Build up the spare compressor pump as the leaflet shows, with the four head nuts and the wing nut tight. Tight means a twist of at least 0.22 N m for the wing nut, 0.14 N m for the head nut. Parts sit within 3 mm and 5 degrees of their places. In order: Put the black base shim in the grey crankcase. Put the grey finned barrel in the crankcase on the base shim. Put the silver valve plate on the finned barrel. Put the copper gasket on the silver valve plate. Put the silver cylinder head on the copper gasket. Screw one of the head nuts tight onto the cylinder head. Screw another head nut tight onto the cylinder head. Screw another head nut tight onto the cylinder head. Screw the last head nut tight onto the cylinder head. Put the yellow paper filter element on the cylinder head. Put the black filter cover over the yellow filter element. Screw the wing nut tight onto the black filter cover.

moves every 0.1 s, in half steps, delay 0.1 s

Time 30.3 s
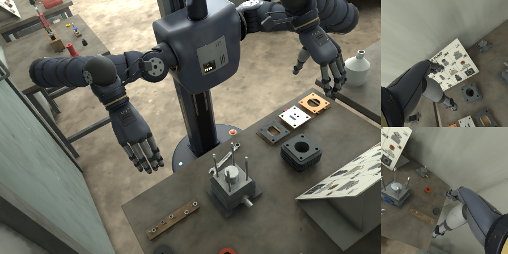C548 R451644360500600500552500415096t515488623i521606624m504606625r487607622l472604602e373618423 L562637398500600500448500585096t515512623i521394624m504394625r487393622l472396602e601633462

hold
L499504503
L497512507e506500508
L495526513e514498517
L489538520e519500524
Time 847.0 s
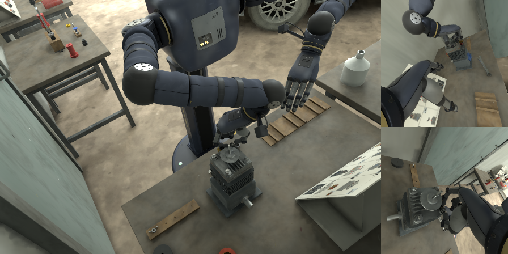C548 R505677382500600500402500518004t510532607i528559608m506545568r490542561l478541555e457604376 L555666416486598487550518585096t515514622i521391623m504391624r487391621l472393600e621624507

Rt507512496i494489495m500500501l501500501
Rt508508497m500500501
Rr500500501
Rt508508496m500500501
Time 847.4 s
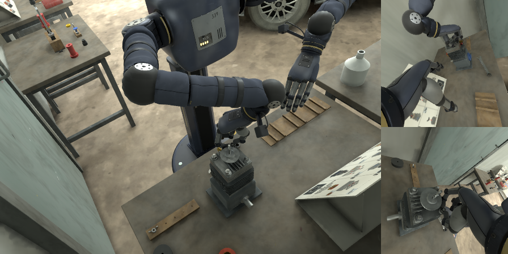C548 R505677383500600500402500518000t511536607i527555608m506545569r490542562l479541556e457604376 L555666416486598487550518585096t515514622i521391623m504391624r487391621l472393600e621624507

Ri494492494
Rt509509495
hold
Rt509510494i498491494
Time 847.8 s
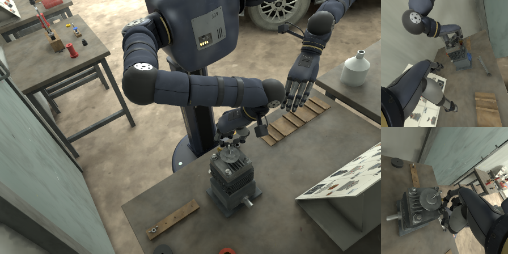C548 R505677383500600500402500518001t512535607i521557608m506545570r490542562l479541556e457604376 L555666416486598487550518585096t515514622i521391623m504391624r487391621l472393600e621624507

hold
Rt508510494i500491495
Rt503498500i501502501
Rt503497499i502505500
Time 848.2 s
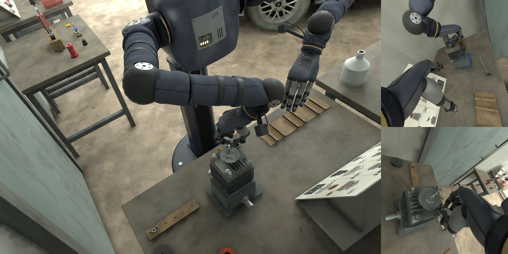C548 R505677383500600500402500518000t514535607i519556607m507545570r490542562l479541556e458604376 L555666416486598487550518585096t515514622i521391623m504391624r487391621l472393600e621624507

Rt503496499i502506500
Rt500498500i503504500
Rt496499500i505501500
Rt493501500i507498500
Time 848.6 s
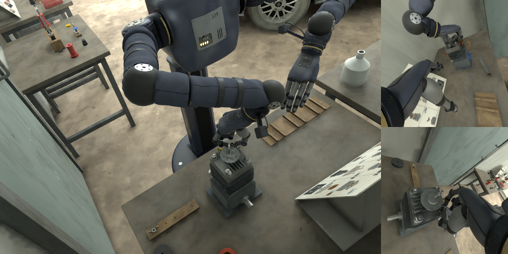C548 R505677382500600500402500518007t516531606i522562608m506545570r490542562l479541556e457604376 L555666416486598487550518585096t515514622i521391623m504391624r487391621l472393600e621624507

Rt493502500i506497500
Rt496503500i502496500
Rt502507499i497493498
Rt506511497i494489496
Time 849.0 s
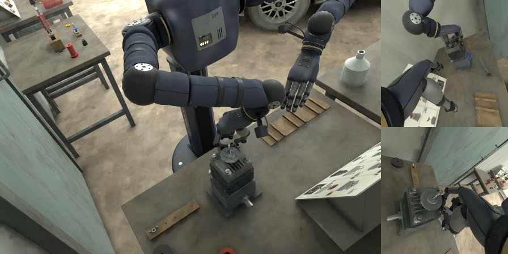C548 R505677382500600500402500518002t509534606i528558608m506545570r490542562l479541556e457604376 L555666416486598487550518585096t515514622i521391623m504391624r487391621l472393600e621624507

Rt507511496i494489495
Rt508508497i495492496
hold
Ri497491495
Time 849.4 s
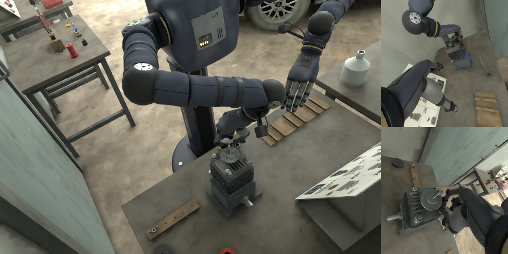C548 R505677382500600500402500518000t510536607i524556609m506545570r490542562l479541556e457604376 L555666416486598487550518585096t515514622i521391623m504391624r487391621l472393600e621624507

Ri499491495
hold
Rt506509495i496491494
hold
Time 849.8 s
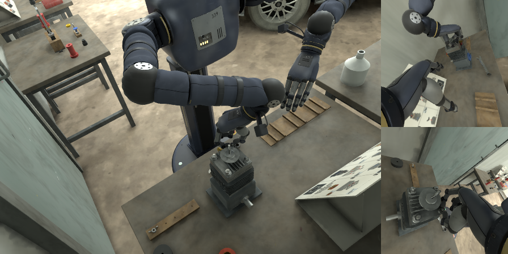C548 R505676383500600500402500518000t513535608i526555609m506545570r490542562l479541556e457604376 L555666416486598487550518585096t515514622i521391623m504391624r487391621l472393600e621624507

hold
hold
Rt504507496i499493496
Rt500501498i502500498
Rt497498499i503504499
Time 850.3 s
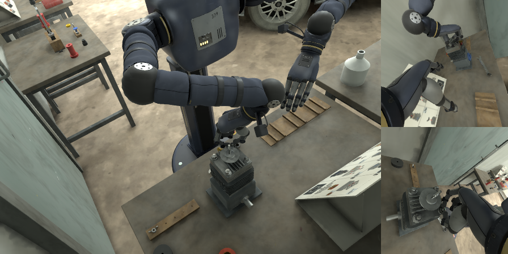C548 R505677383500600500402500518000t512535607i524556609m506545570r490542562l479541556e457604376 L555666416486598487550518585096t515514622i521391623m504391624r487391621l472393600e621624507

Rt498498499
Rt502497500i498505501
Rt506497500i495503500
Rt507498500i493502500
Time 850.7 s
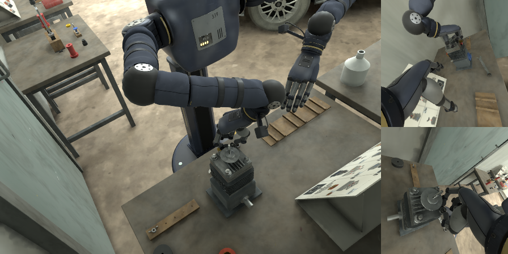C548 R505677382500600500402500518004t511533606i526560608m506545570r490542562l479541556e457604376 L555666416486598487550518585096t515514622i521391623m504391624r487391621l472393600e621624507

Rt499500500i501500500
Rt499500500i500501500m500499502r500499502l500499501
Rt502499500i497502500m500499504r500498503l500498503
Rm500499504r500499503
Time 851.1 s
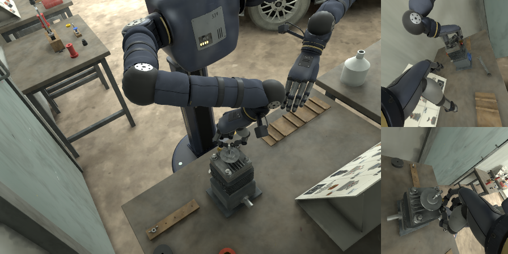C548 R505677382500600500402500518006t514532606i523562608m507544570r490541563l479541556e457604376 L555666416486598487550518585096t515514622i521391623m504391624r487391621l472393600e621624507

R500496500t502498500i497502500l500499502
R500488500i498501500e501488502
R502480499
R503472501500502500500
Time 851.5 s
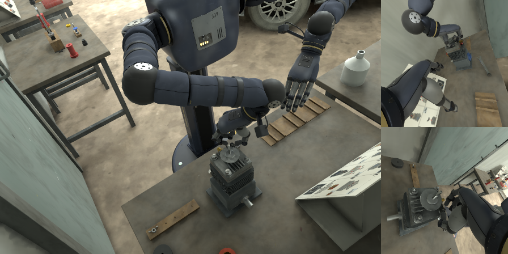C548 R505676382500600500402500518009t517530606i518564608m506543574r490540566l479539559e457603376 L555666416486598487550518585096t515514622i521391623m504391624r487391621l472393600e621624507

R504474499500510500500
R508482497500520500500
R510490498500528500500
R514494495500532500500e508500502
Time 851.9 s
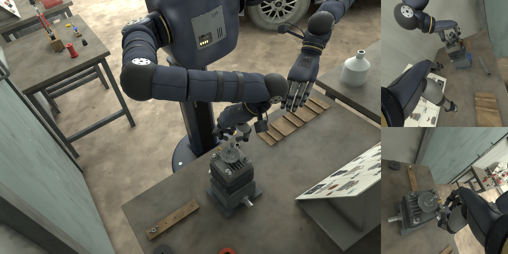C548 R506671382500600500403500526009t517530606i518564608m507543574r490540566l479539559e457601376 L555666416486598487550518585096t515514622i521391623m504391624r487391621l472393600e621624507

R515498497500534500500
R516500499500534500500
R515500497500534500500
R514498495500534500500
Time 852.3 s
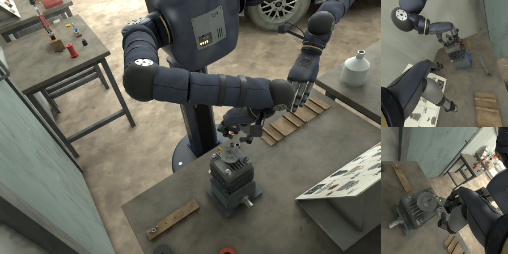C548 R509670381500600500413500549009t517530606i518564608m507543574r490540566l479539559e459602377 L555666416486598487550518585096t515514622i521391623m504391624r487391621l472393600e621624507

R513498494502536499500e500502500
R512498492502536499500
R510498490500534500500
R509498489500534500500
